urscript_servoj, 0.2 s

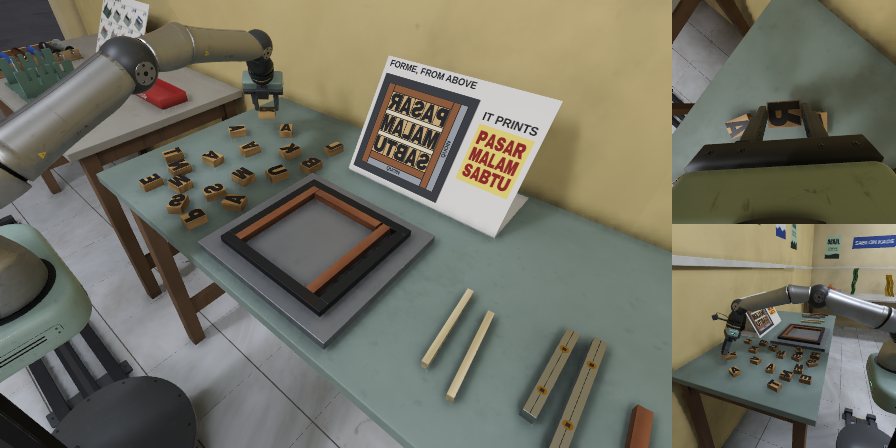R joints -7 65 8 40 12 56 -41, 809 194 81, 27 33 -90, 71 -70 -5, 49. Torso joints 485. Base. Camera 113 -730 587, 55 51 -66, 67 -74 -1
servoj([-0.1223, 1.1415, 0.1340, 0.6967, 0.2044, 0.9801, -0.7091])
rq_move(142)
set_torso([0.485])
set_base([0.000, 0.000, 0.0000])

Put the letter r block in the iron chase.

servoj([-0.1159, 1.0159, 0.0442, 0.8861, 0.2062, 0.9697, -0.4654])
rq_move(168)
